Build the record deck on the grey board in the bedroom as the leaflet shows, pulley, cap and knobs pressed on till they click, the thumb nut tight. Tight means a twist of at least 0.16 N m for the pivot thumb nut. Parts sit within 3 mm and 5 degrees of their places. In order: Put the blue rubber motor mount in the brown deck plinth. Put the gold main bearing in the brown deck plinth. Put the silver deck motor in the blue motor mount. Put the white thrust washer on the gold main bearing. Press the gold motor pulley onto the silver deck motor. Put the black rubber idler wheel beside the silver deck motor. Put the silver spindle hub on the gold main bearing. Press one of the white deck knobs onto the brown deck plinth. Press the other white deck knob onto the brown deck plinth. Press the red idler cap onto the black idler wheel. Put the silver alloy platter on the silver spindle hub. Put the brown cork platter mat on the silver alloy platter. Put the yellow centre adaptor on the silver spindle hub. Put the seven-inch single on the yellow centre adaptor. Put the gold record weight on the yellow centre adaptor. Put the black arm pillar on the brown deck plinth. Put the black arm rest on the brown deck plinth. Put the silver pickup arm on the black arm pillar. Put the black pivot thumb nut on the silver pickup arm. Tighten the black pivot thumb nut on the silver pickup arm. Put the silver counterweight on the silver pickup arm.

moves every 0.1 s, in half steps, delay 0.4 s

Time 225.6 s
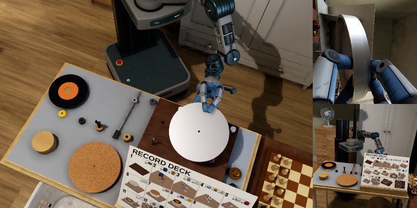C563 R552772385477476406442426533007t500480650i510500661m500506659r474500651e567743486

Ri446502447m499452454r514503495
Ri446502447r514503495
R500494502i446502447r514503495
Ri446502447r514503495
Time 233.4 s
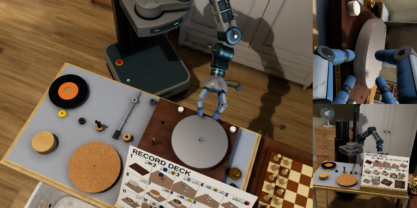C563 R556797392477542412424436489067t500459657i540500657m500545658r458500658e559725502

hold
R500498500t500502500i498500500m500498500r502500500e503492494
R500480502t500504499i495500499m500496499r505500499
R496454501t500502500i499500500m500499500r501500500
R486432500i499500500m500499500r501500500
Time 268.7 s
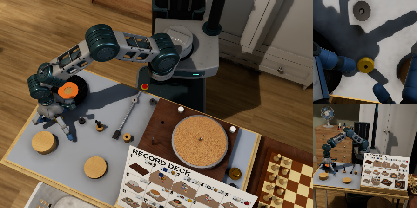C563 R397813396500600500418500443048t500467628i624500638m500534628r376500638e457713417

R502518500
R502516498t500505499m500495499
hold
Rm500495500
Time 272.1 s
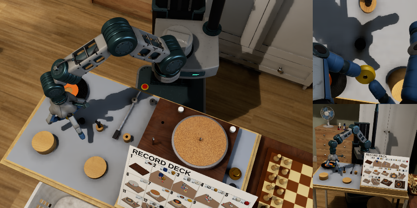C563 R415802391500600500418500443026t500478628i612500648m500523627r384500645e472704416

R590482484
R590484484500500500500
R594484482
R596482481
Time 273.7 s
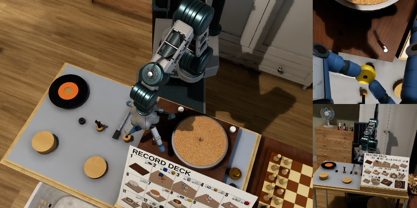C563 R494787374499600500418499443026t500478628i615500646m500523627r383500645e531687424

R592486480
R591486478
R590494480
R590504482e533504495
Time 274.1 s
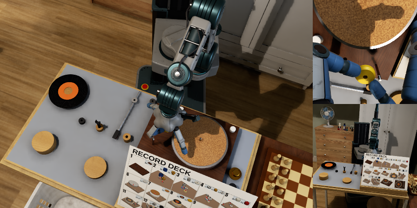C563 R515783370499600500418499443026t500478628i613500647m500523627r383500645e541686429

R573524487
R552540490
R529544494
R519538497
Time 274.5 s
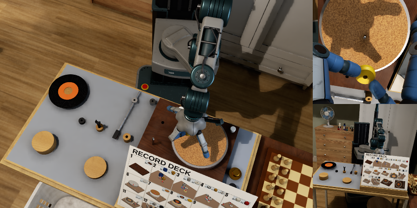C563 R532781366499600500418499443026t500478628i613500647m500523627r383500645e547686430

R510526498
R505514497
hold
hold
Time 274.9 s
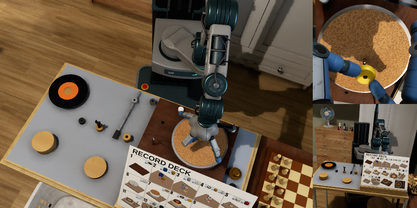C563 R545789363500600500418500443026t500478628i613500647m500523627r383500645e552688426

hold
R500500500
R500502502
R502504502
R500506500
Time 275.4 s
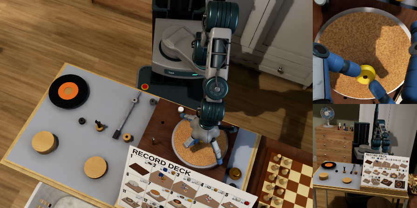C563 R546792363500600500418500443026t500478628i613500647m500523627r383500645e552688424

R500508500
R498510500
R500510500
R500510500
R500512500
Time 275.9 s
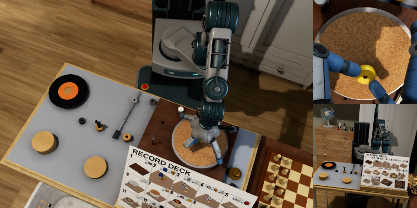C563 R546793363500600500418500443026t500478628i613500647m500523627r383500645e552688424

R498512500
R498508500
R498508500
R500510500
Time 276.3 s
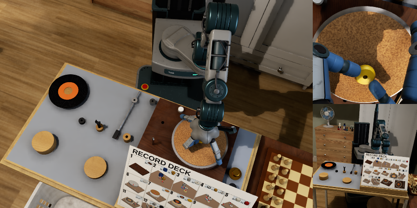C563 R546794363500600500418500443026t500478627i613500647m500523627r383500645e552689422

R500512500
R500510500
R500500500
hold
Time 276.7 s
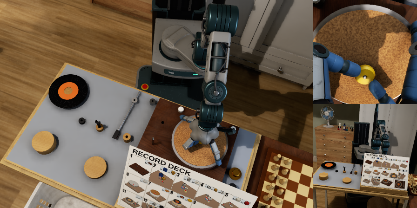C563 R546797363500600499418500443026t500478628i613500646m500523627r383500645e552689421

hold
hold
hold
hold
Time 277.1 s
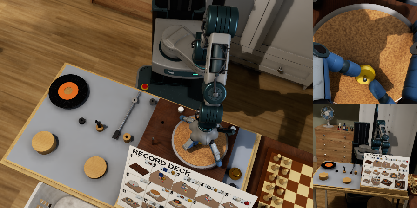C563 R546798363500600499418500443026t500478628i616500645m500523627r382500644e552689421

hold
R500502500
R500504502
R500504502
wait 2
Ri498500502m500499499r499500500
Rt500501500i499500501m500499500
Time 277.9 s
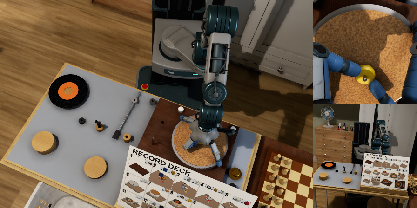C563 R546798363500600499418500443026t500478628i616500645m500523627r382500644e552689421

Rt500499500i499500500m500501500
Rt500496500i500500499m500504500
Rt500493500i499500500m500506500
Rt500491501i503500498m500508500r497500498
Ri502500499r496500496
Ri503500498m500504500r495500496
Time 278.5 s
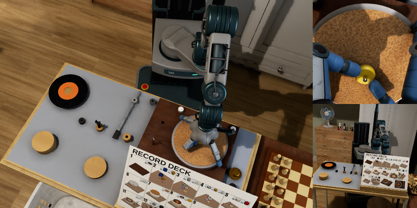C563 R546798363500600499418500443026t500478628i617500644m500523627r382500643e552689421

Rt500499500i504500497
Ri504500497r498500498
R500496500i504500497
R500484500r499500499
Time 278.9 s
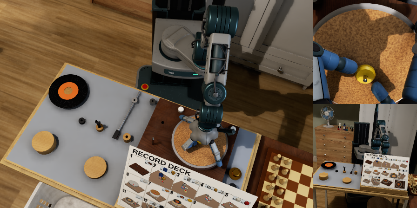C563 R546799363500600500418500443042t500469628i619500642m500530627r380500642e552689421

R498468500
R500460502
R500462502
R502478500
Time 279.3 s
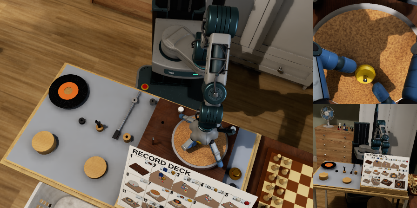C563 R546798363500600500418500443045t500468628i623500639m500532627r377500639e552689421

R500492500
hold
hold
Rt500499501m500501501
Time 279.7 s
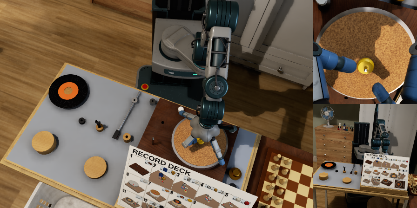C563 R546791364500600499418499443045t500468628i624500638m500532628r376500638e552688425

Rt500488512m500512512
Rt500463523i499500501m500543525r501500501
Rt500437520i498500501m500574518r502500501
Rt500426501m500575503
hold
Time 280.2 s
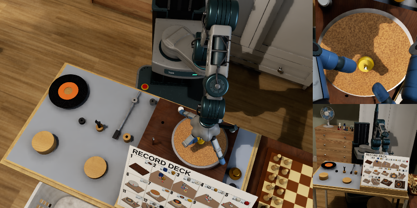C563 R546790364500600500418500443045t500468629i624500638m500532628r376500638e552688426

Rm500528487
Rt500489493
hold
R498494500t500508505i491500506m500491506r508500505
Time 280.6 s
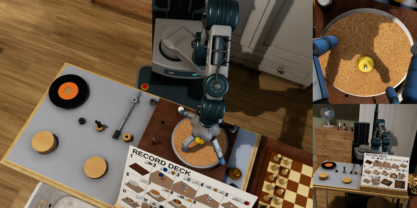C563 R546790364500600500418500443161t500408652i622500639m500593652r378500640e552688426

R487472504t500513509i486500509m500487509r513500509
R470456512
R439470529t500502501i490500506m500497501r510500506
R412496543t500503502i496500503m500497502
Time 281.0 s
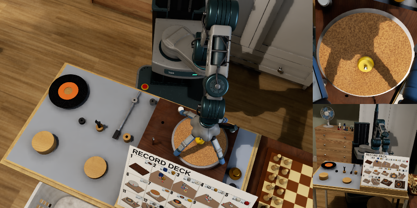C563 R546790364500600500418500443161t500379640i622500639m500619641r378500640e552688426

R400508547i497500502
R398510547i499500501
R400512545
R400510545
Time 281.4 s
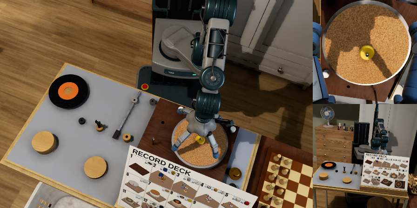C563 R542784365500600499418499443161t500391648i610500647m500608648r389500647e550686431

R396508547
R391508548
R389508548
R391508548
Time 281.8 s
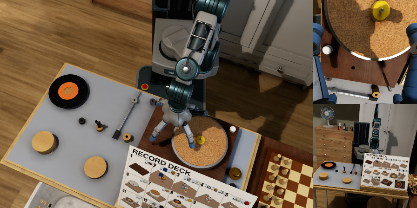C563 R518786377500600499418500443161t500393650i607500649m500607650r394500649e545685434

R396506547
R400506545
R400506545
R398506545
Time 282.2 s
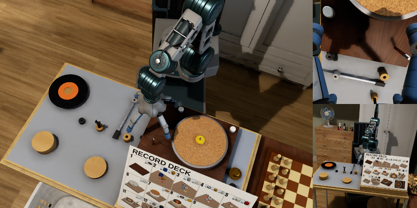C563 R495788387500600499418500443161t500393650i607500649m500606650r394500649e537685433

R396508545
R396508545
R392506544
R390504544
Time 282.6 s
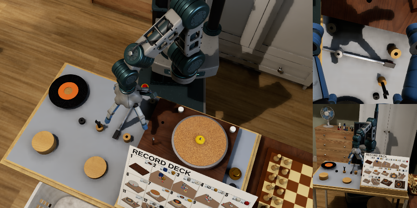C563 R474789397500600499418500443161t500393650i607500649m500606650r394500649e525686429

R392506542
R394510542
R396512547e416524505
R397510551
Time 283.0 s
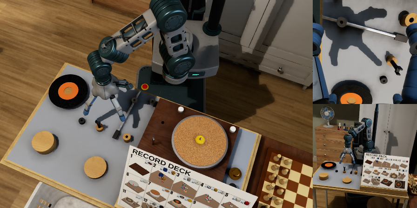C563 R451790406501600500418500443161t500393650i607500649m500606650r394500649e508687428

R404506548
R410506545
R425520537
R447534528
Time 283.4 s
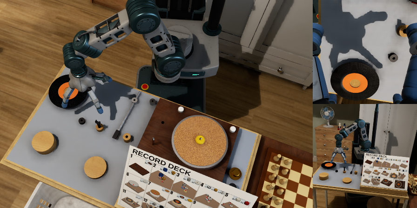C563 R431792414501600500418500443161t500393650i607500649m500606650r394500649e489691428

R467540517
R480536511
R491524507
R497512504
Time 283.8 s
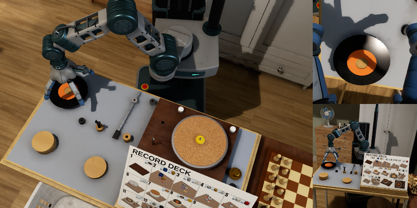C563 R409795425501600500418500443161t500393650i607500649m500606650r394500649e473696432

R502504502
hold
R500500500
hold
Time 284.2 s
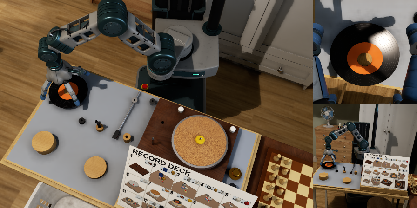C563 R404802428500600500418500443161t500393650i607500649m500606650r394500649e466700433

R500504500
R500518500
R500532498
R500538498
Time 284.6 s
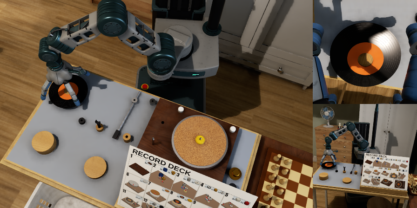C563 R404803428500600500418500443161t500393650i607500649m500606650r394500649e466700433

R500536500
R502534500
R502528500
R500516498
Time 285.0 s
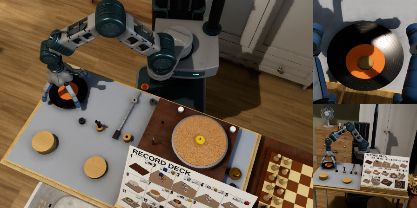C563 R404807428500600500418500443161t500393650i607500649m500606650r394500649e464701433

hold
hold
Rt500509505i492500505m500491505r506500504
Rt500514508i487500508m500487508r511500507
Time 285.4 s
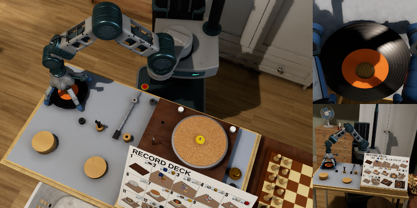C563 R404814428500600500418500443161t500393650i607500649m500606650r394500649e461704433

Ri487500507m500487507
Rt500510503i488500504m500489504r510500505
Rt500501500i498500501m500497501r499500500
Rt500503501i494500502m500492503r504500501
Rt500504502i492500503m500490504r506500502
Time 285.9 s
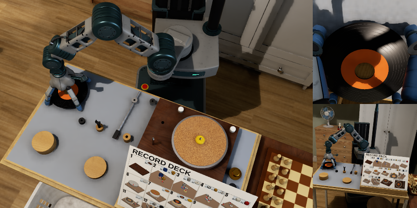C563 R404814428500600500418500443161t500397652i604500651m500603652r396500651e461704433

Ri492500504
hold
Rr505500502
Rm500491504
Rt500503501i495500502m500494503r503500501
Rt500501501i498500501m500498501r501500501
Rt500498499i501500499m500501499r499500499
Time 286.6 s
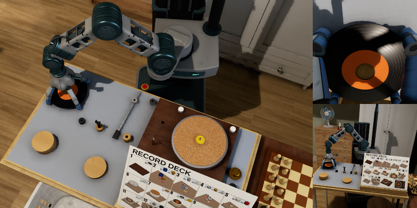C563 R404814428500600499418500443161t500404655i597500655m500598655r403500655e461704433

Rt500496498i503500498m500503498r497500498
Rt500494496i507500495m500505496r494500496
Rt500493495i509500494m500507495r492500495
Ri506500496m500505497r494500497
Rt500496498
R500494500
R500470502m500501500
R502446502
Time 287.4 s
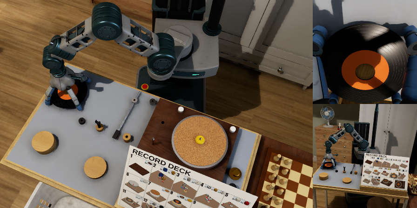C563 R404814428500600500418500443161t500399653i602500652m500602652r399500652e461704433

R502434502
R504444503
hold
R500500500
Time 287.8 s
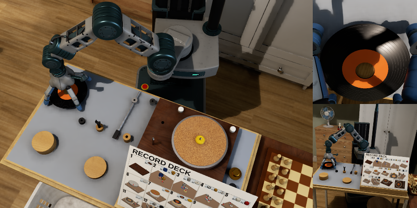C563 R404812428500600500418500443161t500394650i606500649m500606650r394500650e462703433

R498512498
R496510497
hold
hold
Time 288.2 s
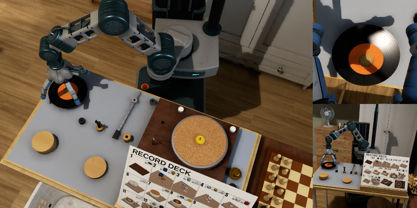C563 R405801429499600500418499443161t500393650i606500649m500607650r394500650e467699434

hold
R500516498
R499532496
R501540496
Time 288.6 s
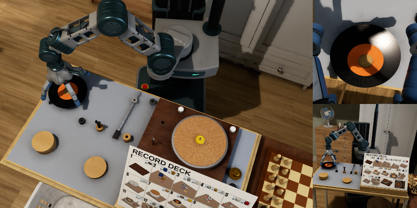C563 R405803428500600500418500443161t500393650i606500649m500607650r394500650e466700433

R500538500
R502534500
R500528500
R500516500
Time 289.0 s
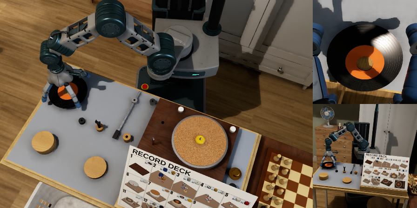C563 R404807428500600500418500443161t500393650i606500649m500607650r394500650e464701433

hold
hold
R500500500t500507505i494500504m500492505r507500505
Rt500513508i488500508m500486508r513500508
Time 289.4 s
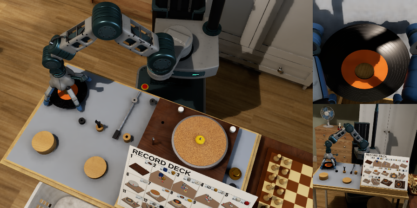C563 R404814428500600500418500443161t500393650i606500649m500607650r394500650e461704433

Rt500514507i488500507m500486507r513500507
Rt500509504i488500505m500488504r510500504
Rt500503501i498500500m500497501r504500501
Rt500506503i494500503m500492504r509500504
Ri493500503m500491504r510500504
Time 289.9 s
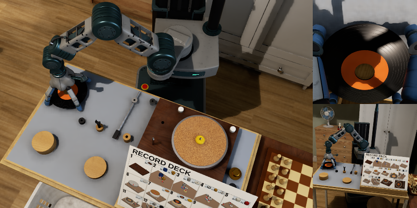C563 R404814428500600500418500443161t500399654i602500652m500601653r399500653e461704433

hold
hold
R502480500r508500503
R506456499
R513442494
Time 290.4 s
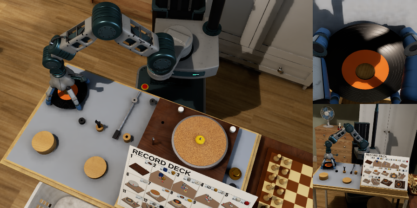C563 R404814428500600500418500443161t500404656i598500655m500598655r403500656e461704433

R524444490
R542452480t500507501i492500503m500493503r508500503
R561460471502500498500t500506501i493500503r507500502
R498502502500500500500t500498499i499500500m500500499r499500499
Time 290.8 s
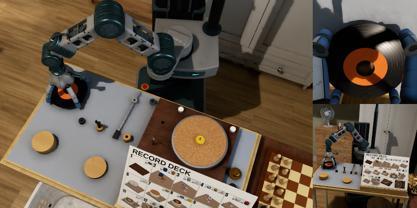C563 R405809428500600500418500443161t500406657i595500656m500594656r407500657e463702433

R469518515t500499500i495500501m500496500r503500500
Rt500501501i494500501m500494501r504500501
hold
Rr504500501
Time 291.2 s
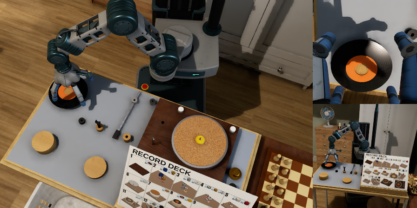C563 R414799423499600500418500443153t500414659i586500660m500586660r416500660e474696431

Rt500501500
R498496502t500497499i503500499m500503499r497500499
R500490498t500488495i514500495m500514495r486500495
R496476501t500481490i523500490m500524490r476500490
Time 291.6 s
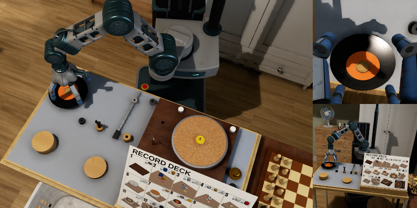C563 R410801425499600499418499443148t500414660i582500660m500581660r419500661e470697432

R493460507t500482491i523500490m500523490r477500490
R482472511
R472504514500500498500i507500496
R472528510t500499499
